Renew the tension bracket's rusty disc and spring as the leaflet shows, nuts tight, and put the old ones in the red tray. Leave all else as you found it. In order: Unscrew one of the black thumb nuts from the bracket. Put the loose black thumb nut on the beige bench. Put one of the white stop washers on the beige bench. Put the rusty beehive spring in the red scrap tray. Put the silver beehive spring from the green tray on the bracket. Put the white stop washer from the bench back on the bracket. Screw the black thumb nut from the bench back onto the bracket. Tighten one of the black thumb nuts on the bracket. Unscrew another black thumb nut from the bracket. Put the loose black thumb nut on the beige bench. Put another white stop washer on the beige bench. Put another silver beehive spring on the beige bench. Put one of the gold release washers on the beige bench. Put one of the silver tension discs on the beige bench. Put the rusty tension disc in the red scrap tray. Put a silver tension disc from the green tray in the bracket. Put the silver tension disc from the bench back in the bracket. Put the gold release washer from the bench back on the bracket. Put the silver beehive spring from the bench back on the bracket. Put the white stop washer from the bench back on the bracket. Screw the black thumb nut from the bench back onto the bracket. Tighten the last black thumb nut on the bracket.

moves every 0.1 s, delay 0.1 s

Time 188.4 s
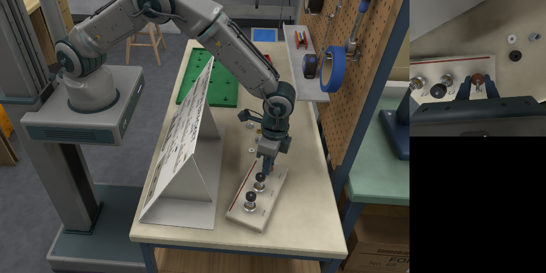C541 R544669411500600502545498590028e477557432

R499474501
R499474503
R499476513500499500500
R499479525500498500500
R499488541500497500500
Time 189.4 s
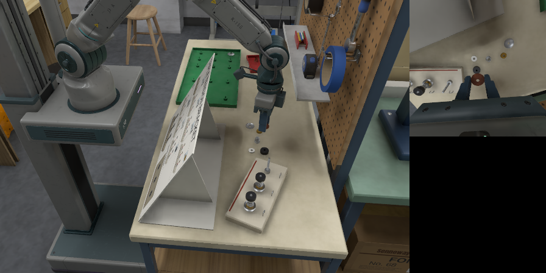C541 R544656444501600502536498593028e473544449

R501502558500495500500
R503502557500495500500
R504502557500495500500
R505502557500495500500
R505502557500495500500
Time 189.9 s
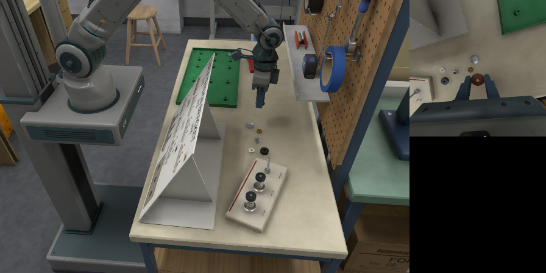C541 R545657474500600501528498596028e476544463

R505502557501495500500
R505502557501495500500
R504502558500495500500e510510524
R505504558500495500500e511512525
R505505557500495500500
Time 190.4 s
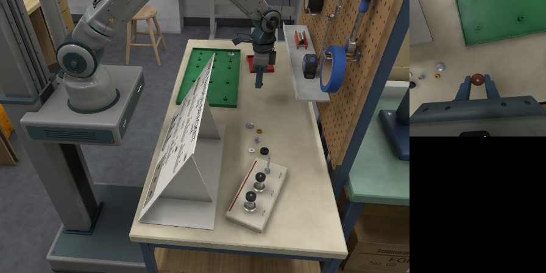C541 R547658501500600502520498598028e480547473

R506507556500495500500
R506508556500495499500
R508509556501495499500
R509508557501495500500
R509508556500495500500
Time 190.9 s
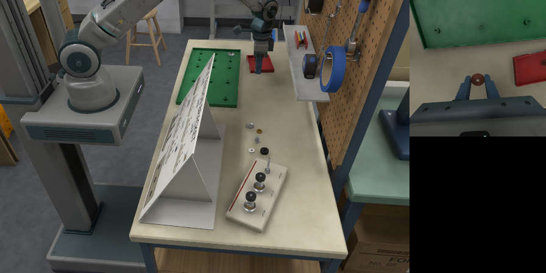C541 R551662530500600502511498599028e486556489

R510508555500494500500
R512507553500494499500
R514508551500495499500
R513510544501495500500
R510512535501496500500
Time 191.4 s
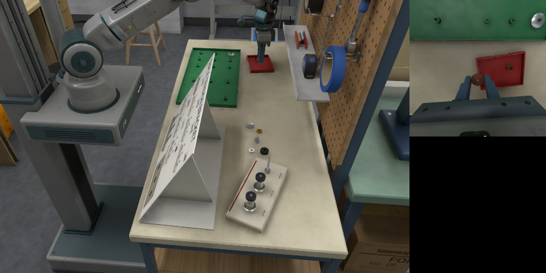C541 R557666558500600501501499600028e491573506

R507511520500497500500
R503510510500497499500
R501506502
R500502500
hold
